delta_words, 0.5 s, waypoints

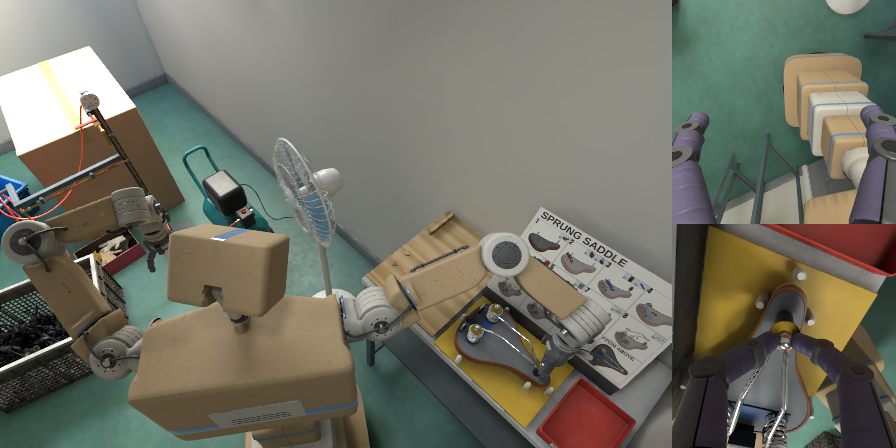R 473 1080 382, -1 100 0, -54 -1 -84, 9, tips 0 -13 146, 0 13 146. L -519 939 642, 0 100 0, 99 0 13, 126, tips 0 75 146, 0 -74 147. Base. Camera 1203, -5 77 63, 100 7 0

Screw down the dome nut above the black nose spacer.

R right 0 cw 68 close 9t500506498i500491497 L tipaway 0 B500500500
